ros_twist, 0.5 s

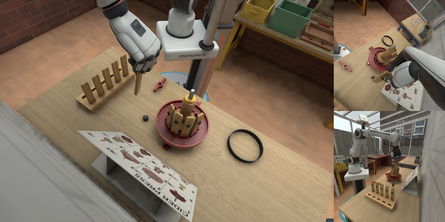R 346 477 337, 12 -9 -99, -81 56 -16, 0, tips 21 52 176, 23 79 178, 10 64 89, -14 60 80, -31 60 72. Base. Camera 383 941 783, -18 -51 -84, -98 20 8

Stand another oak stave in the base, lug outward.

twist: {linear: {x: -0.181, y: 0.110, z: -0.092}, angular: {x: 0.16, y: 0.24, z: 0.10}}
gripper: {position: 0.000}
thumb: {thumb_x: 0.000, thumb_y: 0.000, thumb_z: 0.000}
index: {index_x: 0.000, index_y: 0.000, index_z: 0.000}
middle: {middle_x: 0.000, middle_y: 0.000, middle_z: 0.000}
ring: {ring_x: 0.000, ring_y: 0.000, ring_z: 0.000}
little: {little_x: 0.000, little_y: 0.000, little_z: 0.000}
cmd_vel: {linear: {x: 0.000, y: 0.000}, angular: {z: 0.000}}
